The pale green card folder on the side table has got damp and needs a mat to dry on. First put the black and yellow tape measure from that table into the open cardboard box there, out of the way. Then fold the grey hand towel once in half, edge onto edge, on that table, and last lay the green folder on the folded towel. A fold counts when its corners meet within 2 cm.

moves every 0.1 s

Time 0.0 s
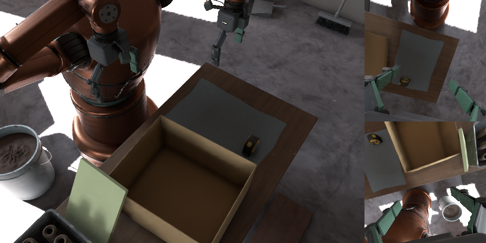C554 R454677415500600500440500420138e378643383 L541690465500600500560500580138e562641551

R500500500500500500460 L500500500500500500460
R506502500500498500460 L502503501500503500460
R515506500501495500460 L506508502500508500460
R530511501501490500460e525495495 L512516504500516500460
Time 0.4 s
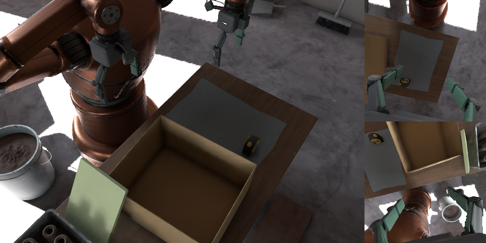C554 R457678415500600500442500419122e379642383 L542691465500600500564500577123e562641551

R545517501502486500460 L518523506500524500460
R557521501502482500462 L522529507500529500460
R564524500502480500500 L524532507500532500466
R566525500501478500500 L525534508500534500500
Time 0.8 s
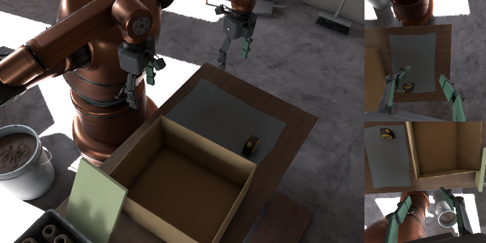C554 R474685415498600503458502409085e393640381 L549700467500600500585500553087e566648554

R567526500501478499500 L525535508501535500500e510524511
R568526500501477499500 L525535508500535500500e509522512
R568526500501477498500e561501502 L525534508500535500500
R568527499500477498500 L524534508500535500500
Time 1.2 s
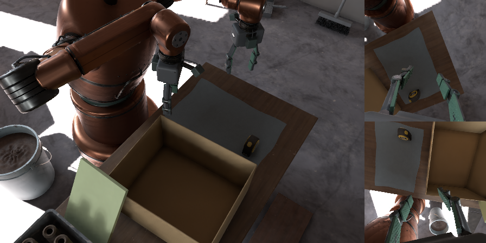C554 R496693414497600504483503402079e413639380 L557712470499600501599500517075e569656557

R568527499499477498500 L523534509500535500500
R567528499499478498500 L522534509500534500500
R567529500499478498500 L522535508500534499500
R567530500499477497500e557515512 L520535507500534499500
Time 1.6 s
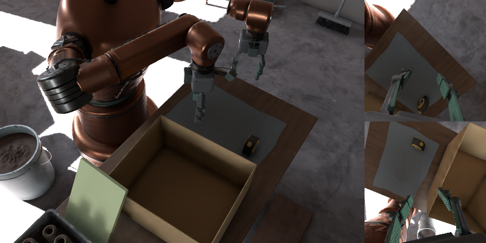C554 R517702414497600503507503400079e433642381 L565723472500600501598501479075e571663560

R567529500499477497500 L517533506499534499500
R567530500499476496500 L513530505499531500500
R567530500499476496500 L509526504499527500500
R566532500498476496500 L505520502499521500500
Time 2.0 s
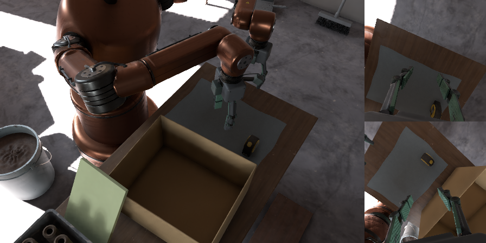C554 R539712413499600502533503406079e451649386 L569732473500600500585500448076e572669563

R564533500498475496500e551527523 L502515501500516500500
R562535501498474496500e548528525 L501509501500510500500
R558536500498473496500e545528526 L500505500500506500500
R549535500498474497500e538527524
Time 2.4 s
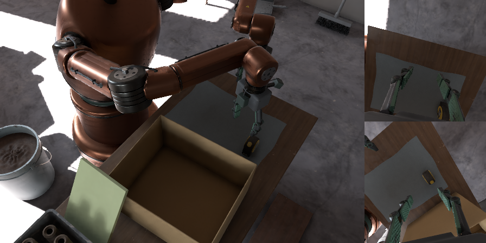C554 R558723413501600501558501419079e468658394 L570736474500600500578500438076e573671563

R537533500498476499500
R523526500498479500500
R512520500499484500500
R505512499499489500500
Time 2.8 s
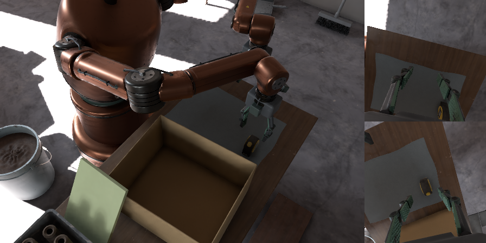C554 R566732413500600500575500434079e477665400 L570736473500600500578500438075e573671563

R501506500
hold
hold
hold
hold
